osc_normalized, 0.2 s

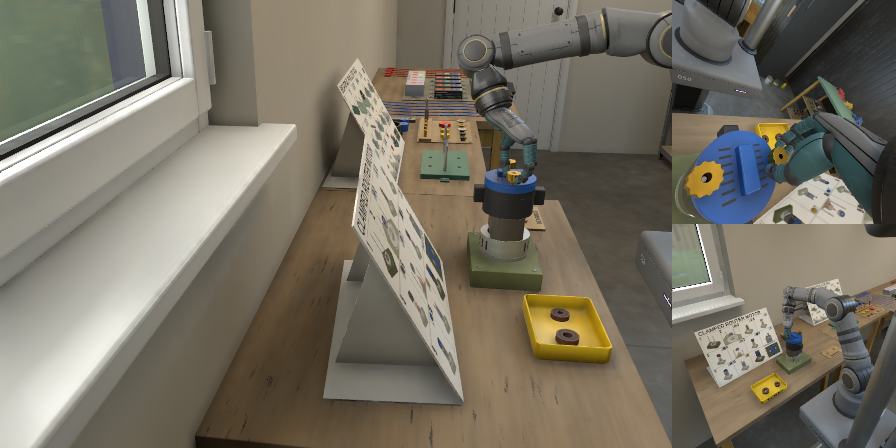R 443 40 206, 0 0 -100, -64 76 0, 22, tips 13 21 104, 18 55 106, 3 57 105. Base. Camera 573 1120 575, 16 -90 -40, -99 -17 -1

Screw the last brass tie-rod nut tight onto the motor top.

[-0.005, 0.000, -0.002, 0.000, 0.000, -0.027, 0.60, 0.001, 0.006, 0.000, 0.000, 0.004, 0.006, 0.000, -0.023, 0.000, 0.000, 0.000, 0.000]
